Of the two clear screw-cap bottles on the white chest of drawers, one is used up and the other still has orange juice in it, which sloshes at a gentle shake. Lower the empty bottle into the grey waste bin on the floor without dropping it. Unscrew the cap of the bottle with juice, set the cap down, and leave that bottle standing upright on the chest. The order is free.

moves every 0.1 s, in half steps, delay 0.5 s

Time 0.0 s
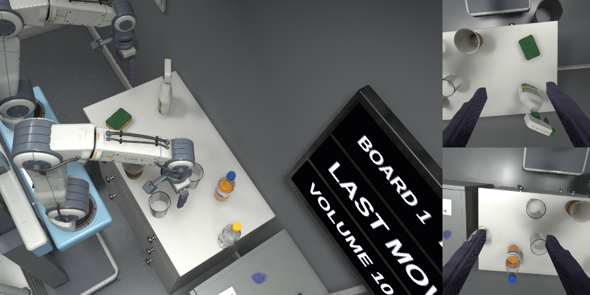C562 R508770350500600500445500583080e437691342 L464773452500600500444500583080e399692424

hold
R503500500500506500500 L504504496501500499500
R506500500500514500500 L514510489503500497500
R513502502500528500500 L531524478506502492500
R521504502500546500500 L550540465509504486500
R531506503500566500500 L570554448511504480500
R540510503500582500500 L587566434513504476500
R544512505500594500500 L597572424514506472500
R547514505500600500497 L601576420516506470500
R547514505500602500500 L603576419517506469500
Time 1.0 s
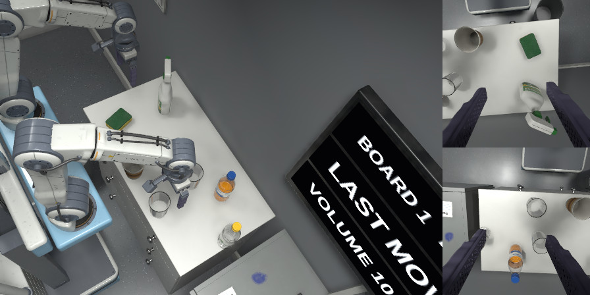C562 R509770350500600500450500586080e438691342 L466774450501600501445500583080e399692424

R547516505500602500496 L604576420516506468500
R547516502500602500500 L604576420516506468500
R547518502501602499497 L601574420514508469500
R547518502501602499500 L597570419513508470500
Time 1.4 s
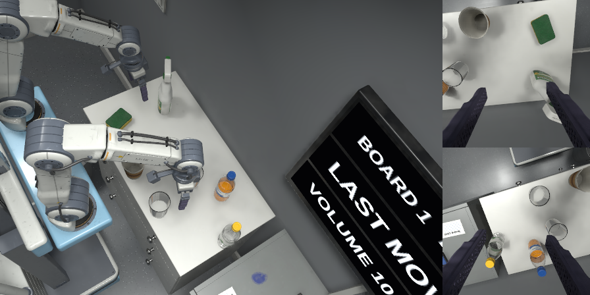C562 R514771351500600500487500599080e443691342 L478784442512599508446500584080e404693422

R545520503499604499496 L591566419512508472500
R545522503500604500500 L587564423510508473500
R545524503500602500497 L584564426512508475500
R545524503500602500500 L587564426512506475500
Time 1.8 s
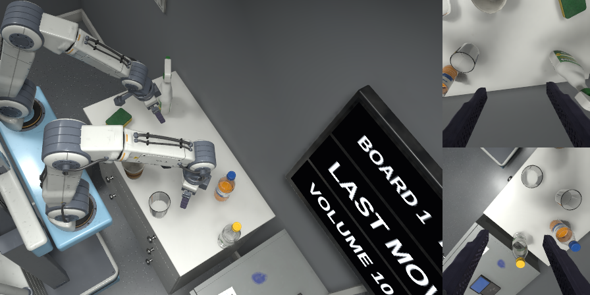C562 R522774351500600500540500592073e451692343 L494796430528595517449500586080e415696419

R545524503500602500497 L591566424513506473500
R544524502499604499500 L597566422513506470500
R544526502499604499497 L600568419514508469500
R544528502499602499500 L603570416513508468500
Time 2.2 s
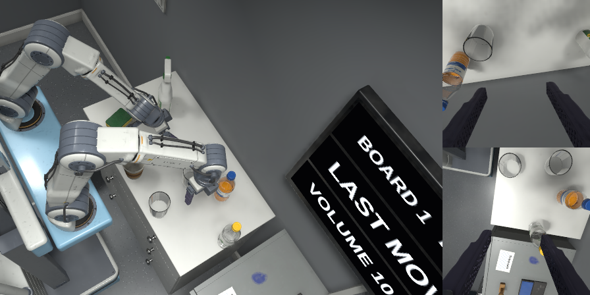C562 R529777352500600500582500557066e459693344 L509807418542588522452501588080e428702412

R542530503500602500497 L605570413514508466500
R540528503501596499500 L601568417514508469500
R535526502501588499500 L591562424513506470500
R527520502501572499500 L573550440510506476500
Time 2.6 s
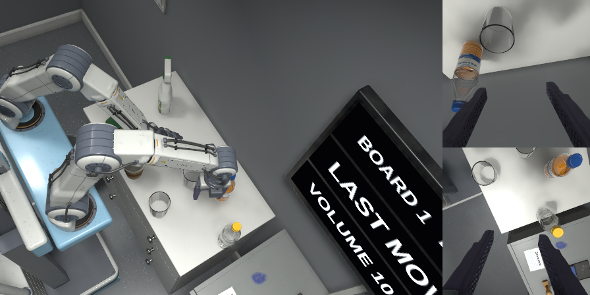C562 R536781352500600500600500505060e466696345 L522817406554580527455500590080e440712403

R521516502500554500500 L553536457507504482500
R513510502500534500500 L533522473506502489500
R506506500500518500503
L507504493501500496500
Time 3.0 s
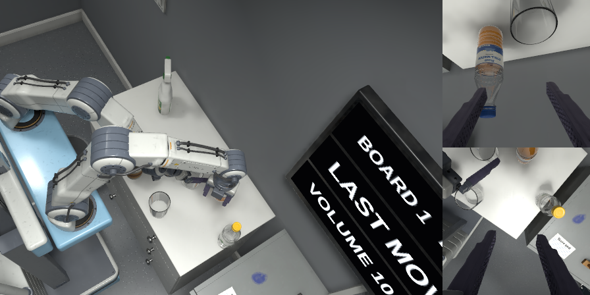C562 R543785352500600499588500452054e473699346 L538828393567568530459500591080e451729392

R500500500500502500496
hold
hold
hold
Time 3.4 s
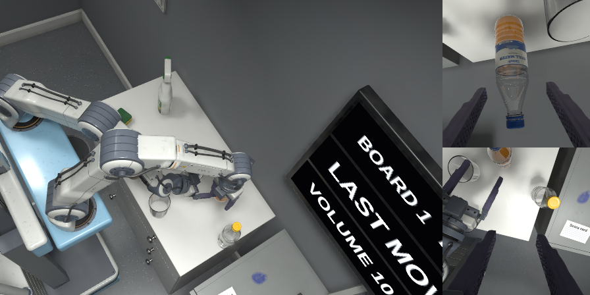C562 R546788353500600500567500426054e477701346 L548835385575559531462500592080e456743386

hold
R506504509 L511506506
R514508520 L524516510
R528518543500498500500 L545530517
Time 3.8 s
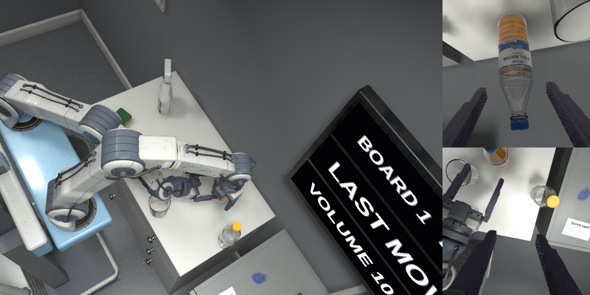C562 R547788353500600500564500424053e478701346 L549836384576557531462500592080e457745385

R542526563 L561544525
R550538585500496500500 L572548527
R557548601500496500500 L575552530
R554554612500494500500 L568548526
R550558616 L556542523
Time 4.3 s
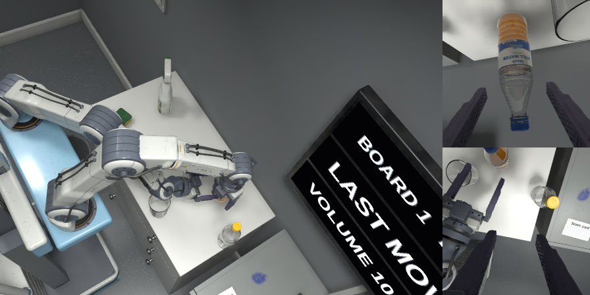C562 R547789354500600500565500424053e478701346 L550837385576557531462500592080e457746386

R539558611501496499500 L541530516
R530554599501496499500 L525520512
R519542577 L514510506
R512530555
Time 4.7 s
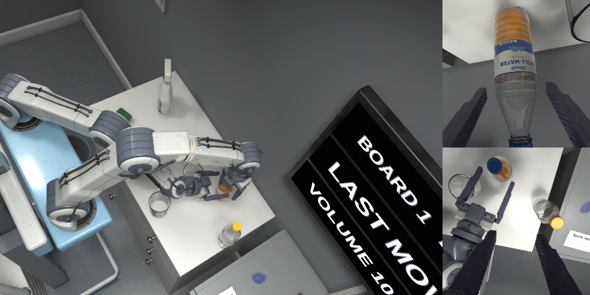C562 R554794365499600500566500425053e486707351 L560844388575558532461500592080e462757388

R507518533
hold
L500500500
L500500500500500500460
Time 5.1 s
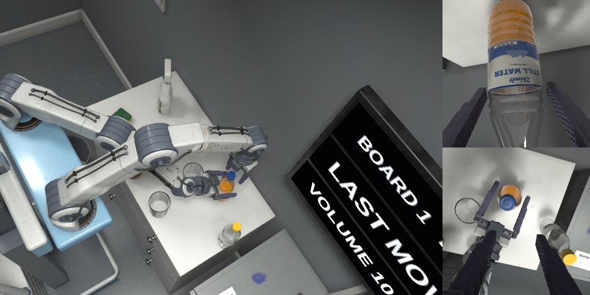C562 R561803382499600500568500426053e495716361 L568849392575558532461500592080e465768391

L500500500500500500460
L500500500500500500460
L500500500500500500490
L500500500500500500490
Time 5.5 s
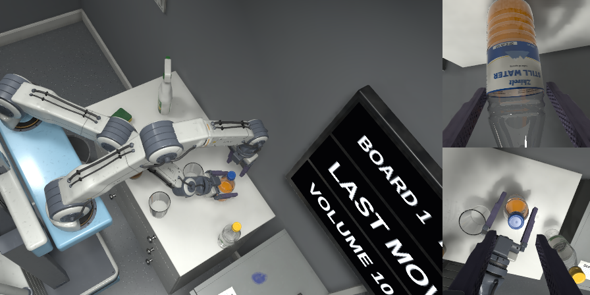C562 R563807389500600500568500427053e498720364 L568850392576557531462500592080e465770391

L500500500500500500490
hold
hold
hold
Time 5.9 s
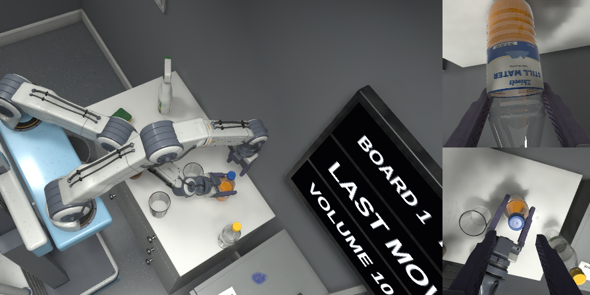C562 R563807389500600500568500427053e498721364 L568850392576557531462500592062e465770391

hold
R501512501
R500530503
R500556503
R500574503
R503578503
R501572501
R501554501
R500536500
R500520500
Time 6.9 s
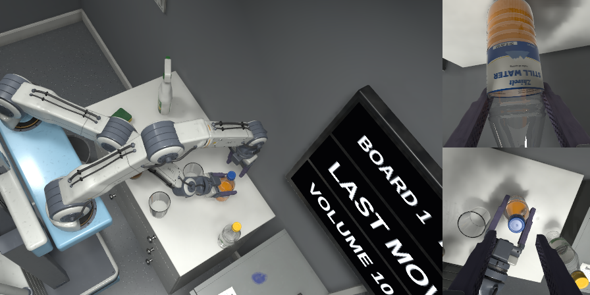C562 R563810390500600500568500427053e499722365 L568850392576557531462500592062e465770391

hold
hold
hold
hold
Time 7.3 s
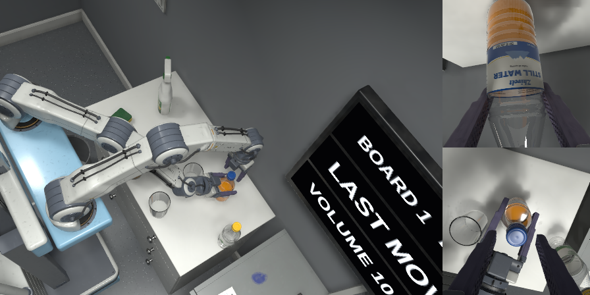C562 R563822390499600500568500427053e502726366 L568850392576557531462500592062e465770391

R499500499
R497500497499500499460
R497500497499500499460
R499500499500500500462
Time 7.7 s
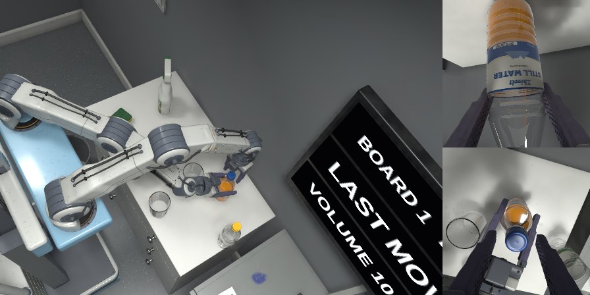C562 R563824390500600500568500427053e502727366 L568850392576557531462500592062e465770391

hold
R499500499500496500500
R497500500500472500500
R497500500500442500500
R500500500500404500500
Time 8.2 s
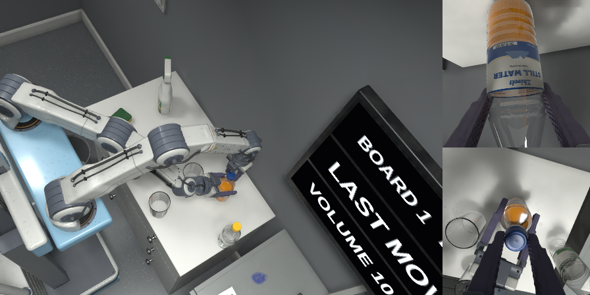C562 R563824390500600500568500427030e502727366 L568850392576557531462500592062e465770391

R500500500500374500500
R500500500500356500500
R500500500500350500500
R500500500500348500500
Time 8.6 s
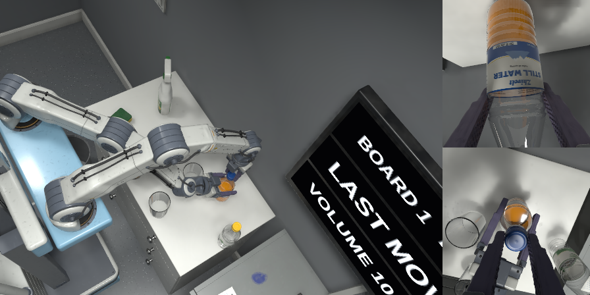C562 R563824389500600500570500428030e502727366 L568850392576557532461500592062e465770391

R500500500500348500500
R500500500500346500500
R500500500500346500500
R500500500500346500500
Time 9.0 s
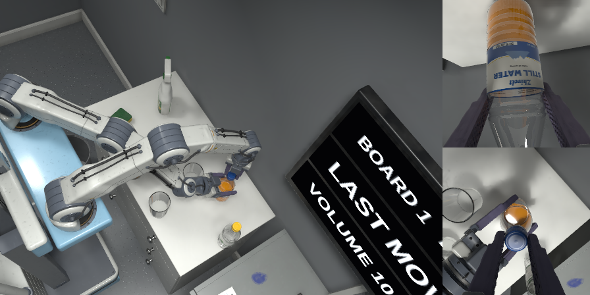C562 R563824390500600500598500478030e502727366 L568850392576557532461500592062e465770391

R500500500500346500500
R500500500500346500500
R501500501500346500500
R501500501500346500500
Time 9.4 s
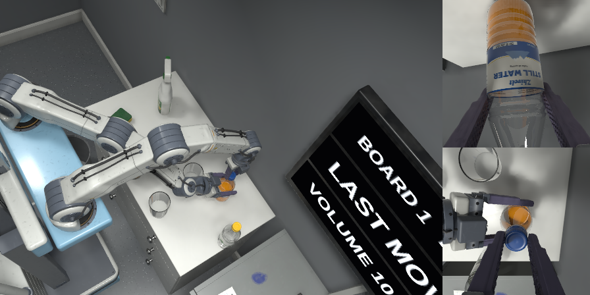C562 R563824390500600500583500556030e502727366 L568850392576557532462500592062e465770391

R501500501500346500500
R501500501500346500500
R500500500501346501500
R500500500501346501500
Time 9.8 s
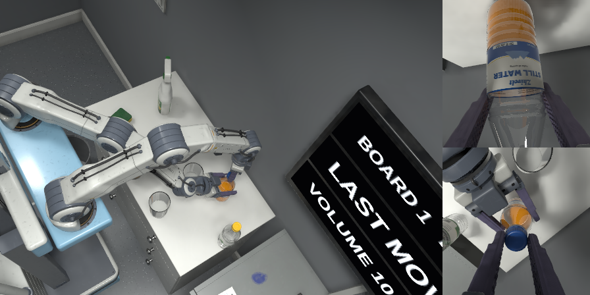C562 R563824390500600500515500599030e502727366 L568850392576558531462500592062e465770391

R500500500501348501500
R499500501501348501500
R499500501501346501500
R499500501501346501500
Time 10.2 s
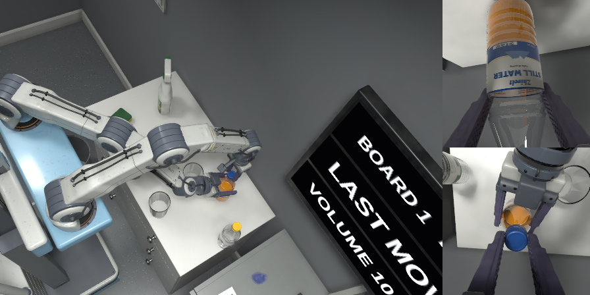C562 R563824390500600500438500578030e502727366 L568850392575558531462500592062e465770392

R499500501501346501500
R499500501501346501500
R499500501500348500500
R499500501500352500500
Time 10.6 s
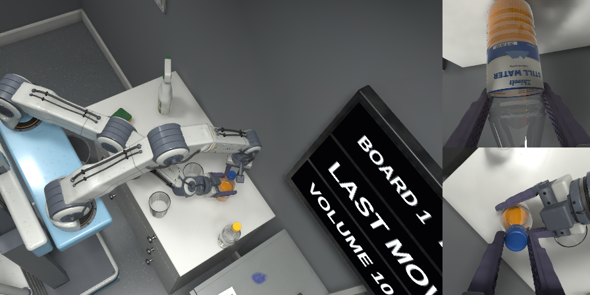C562 R563824390500600500400500508030e502727366 L568850392576558531462500592062e465770392

R499500501500362500500
R499494501500400500500
R499490501500442500500
R499488501
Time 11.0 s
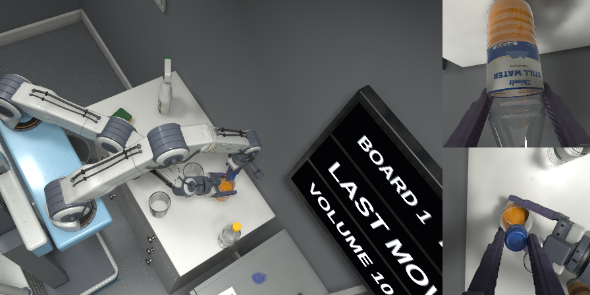C562 R563824390500600500426500432030e502726366 L568850392576557531461500592062e465770391

hold
hold
R500498500
hold
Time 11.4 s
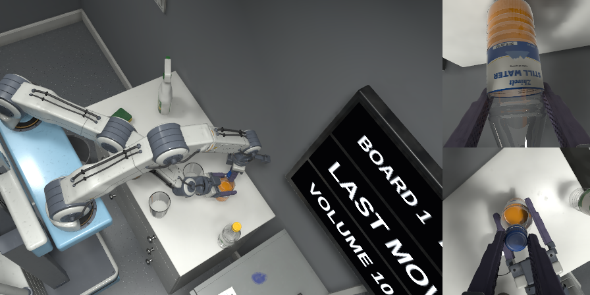C562 R563824390500600500491500400030e502726366 L568850392576557531462500592062e465770391

hold
R500490500
R499478499 L500500500500500500518
R494464489501502501500
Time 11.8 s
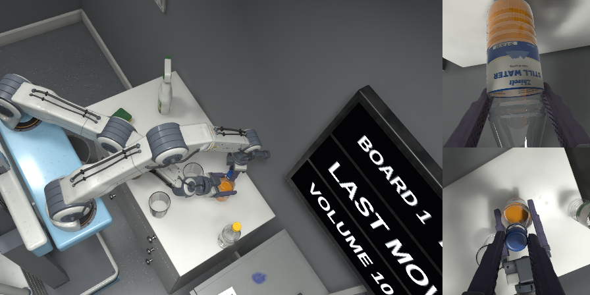C562 R563822390500600500502500400030e501726366 L568850392576557531462500592062e465770391

R489456474500506500500
R474462445499514501500
R461472418499520501500
R449486391499526501500 L493494499
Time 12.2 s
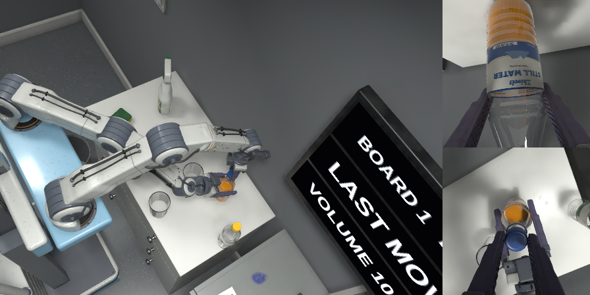C562 R563822390500600500502500400030e501726366 L568850392576557531462500592062e465770391

R443496376500530500500 L485488493
R436502369500532500500 L470476487
R435504368500532500500 L455466480
R435506368499532501500 L439454475
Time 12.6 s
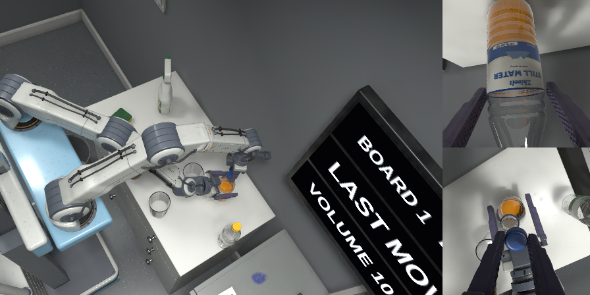C562 R561816385500600500498500400030e499721364 L568850392576557531462500592080e465770391

R435504368499532501500 L428444473
R435504368499532501500 L428432473
R433502369500532500500 L435424474
R435508374500530500500 L449428480
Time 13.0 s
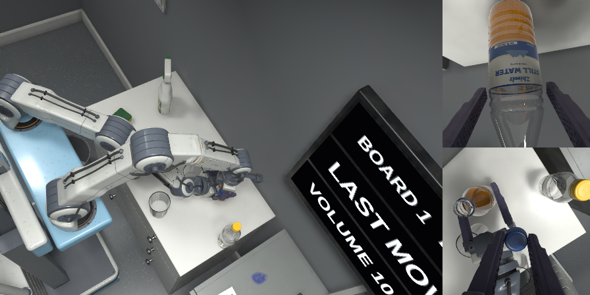C562 R552815366500600500482500402030e492712354 L566848391576557531462500592080e464767391

R442518384499528501500 L463442486
R453544406499522501500 L477472494
R467572432499516501500 L489500497
R481604460 L494524500
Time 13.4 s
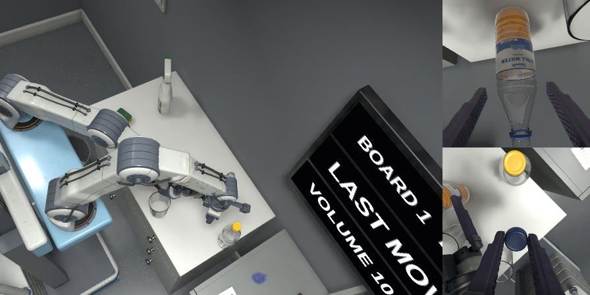C562 R542816345500600500465500406030e486706345 L555839386576557531462500592080e461753387

R490626482 L499532501
R497640494 L500526500
R499646499
R500646500
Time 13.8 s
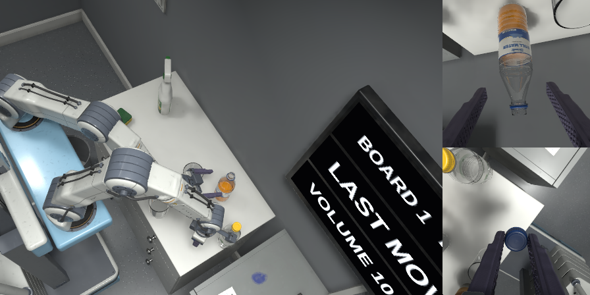C562 R533819328500600500452500412030e482703336 L550831384576557531462500592080e456742386

R499646501 L500502500
R499640501
R497628503
R497606503
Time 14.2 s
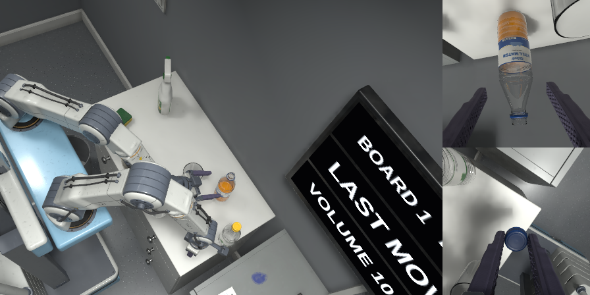C562 R532839325499600500450500413030e492711332 L549835384576557531462500592080e457744385

R499582501
R499554501
R500532500
hold
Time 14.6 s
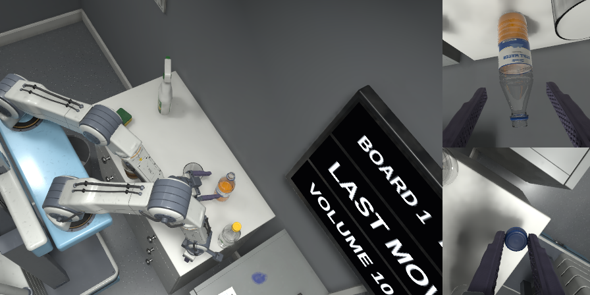C562 R532861325499600500450500414030e505727329 L549836384576557531462500592080e457745385

R499506499
hold
hold
hold
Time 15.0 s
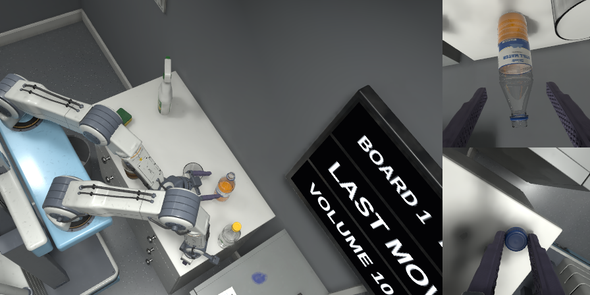C562 R532874325499600500450500413030e512739328 L549836384576557531462500592080e457745385

R500500500500502500522 L496490501499500504500
L489480503499500507500
R500498500 L479458507494500514500
R500494500 L467440510494498520497
R500484500 L456420512491498525507
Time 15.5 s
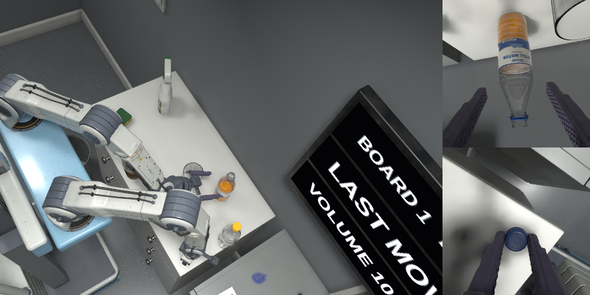C562 R531875325500600500450500413030e513741328 L549836384576557531462500592080e457745385

R500472500 L448408512490498530496
R500452497501502501500 L445402512487500532500
R500432492501508504500 L443400511487500532496
R497420483504520507500 L445398512487500532500
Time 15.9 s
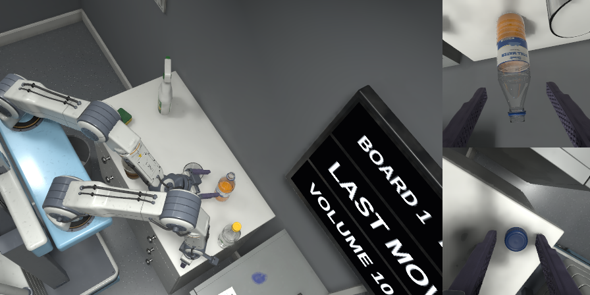C562 R531875325500600500449500414052e513741328 L548832385573561531462500592080e456742386

R492416474507532513506 L443398511487498532495
R489422469515548519500 L441394511487498535500
R489428469522558523505 L436388509484500538496
R495430472529566524500 L432384508483500539500
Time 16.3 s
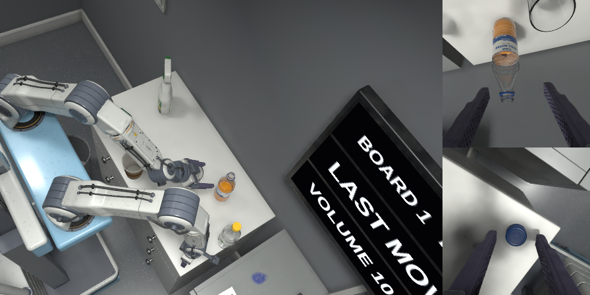C562 R531871325499600500449500414052e511737328 L540818387563573527461499592069e449727391

R504430479534568526506 L429380505481502541496
R523432489539568523500 L428378504480502542500
R547438499544566522505 L425376501481502544497
R576450515548562517500 L425374504483502542500
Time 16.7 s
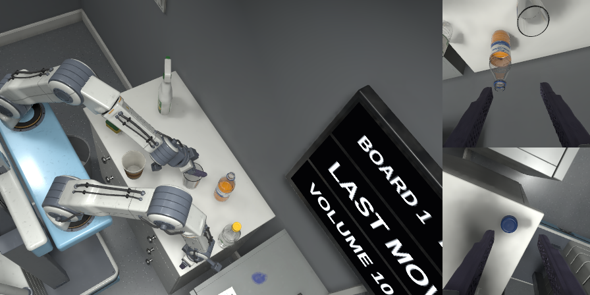C562 R530858321493600506434500425064e506728326 L531802389549584523460498592060e441715397

R602460526554558515505 L425376506483502542500
R623470539558552513500 L432384508484502538500
R633472546561548510500 L441398508486502534500
R625472548561540508500 L453422507490502527500
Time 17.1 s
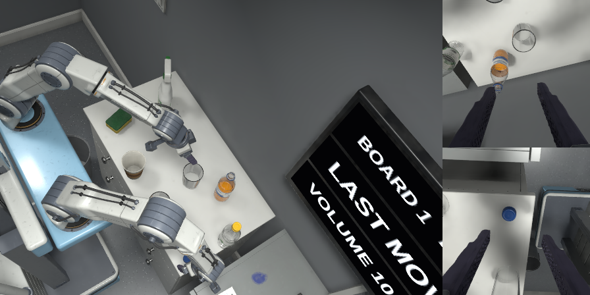C562 R532847317486595527412500453075e502726317 L521784390530594514461499592053e434707403

R609470542557532506500 L466444505493500518500
R582472532547522502500 L479468504497500511500
R556478523535514502500
R531486514 L496494501
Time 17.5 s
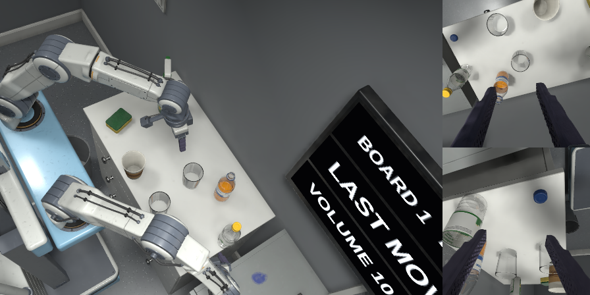C562 R547841322491582556401501483079e504735310 L510765390510599504462500593053e432705406

R515494507511504500500
hold
hold
hold
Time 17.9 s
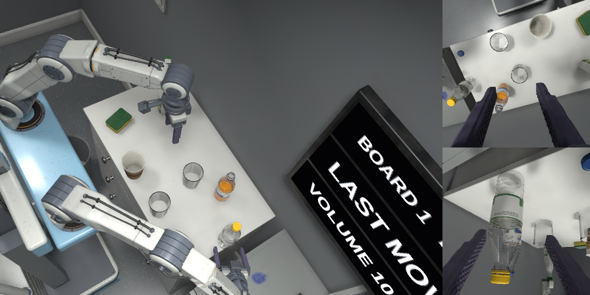C562 R564837328500563578400500500079e510753306 L505756391501600500463500593053e434706408

hold
R500506511
R501516524
R502532545
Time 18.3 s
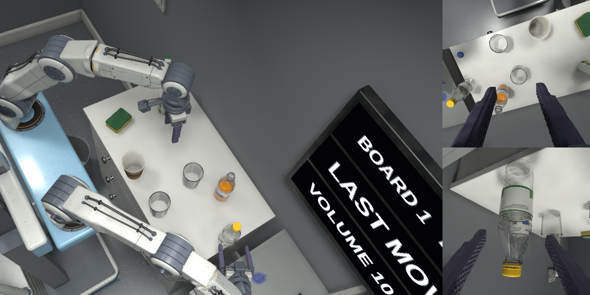C562 R566835329502557582400499502079e511759305 L504755391500600500463500593053e434707408

R504546561
R502554574
R504556578
R502550571
R502542559
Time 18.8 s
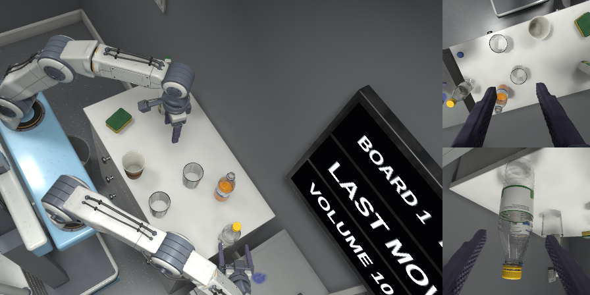C562 R567837331502557582400499502079e511759305 L504755391500600500463500593053e434707408

R501530544
R500520528
hold
hold
